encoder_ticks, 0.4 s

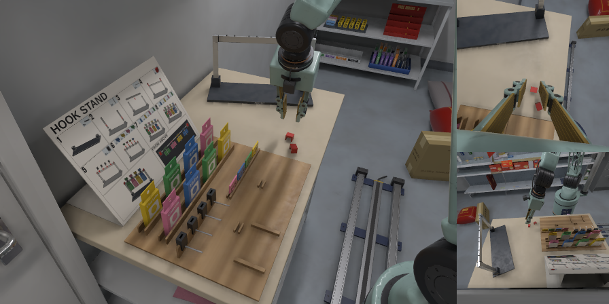R joints 38 19 128 -44 24 88, 470 -461 957, 2 -38 -93, -100 -6 0, 38. Torso joints 10. Base. Camera 293 427 1529, 31 -70 -64, -91 -42 1
2476,2260,3507,1551,2324,3049,38,10,0,0,2048

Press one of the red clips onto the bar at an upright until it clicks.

2465,2300,3535,1445,2305,3225,38,10,0,0,2048
